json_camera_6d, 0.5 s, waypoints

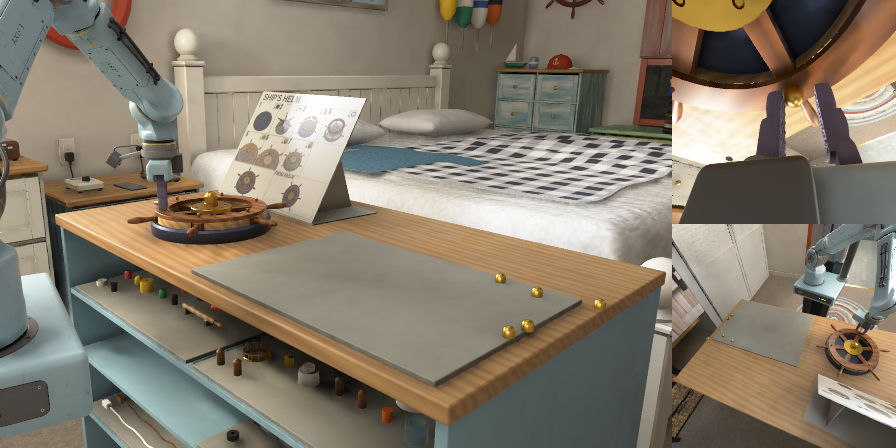R -349 -46 1216, 0 97 24, 22 24 -95, 24. Base. Camera 332, 1 -97 -25
{"arm": {"position": [-0.349, -0.046, 1.216], "rotation": [0.976, -0.050, 0.214, 0.219, 0.240, -0.946], "gripper": 0.024}, "base": [0.000, 0.000, 0.000]}

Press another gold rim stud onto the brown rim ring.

{"arm": {"position": [-0.321, -0.071, 1.185], "rotation": [0.973, -0.044, 0.226, 0.230, 0.243, -0.942], "gripper": 0.024}, "base": [0.000, 0.000, 0.000]}
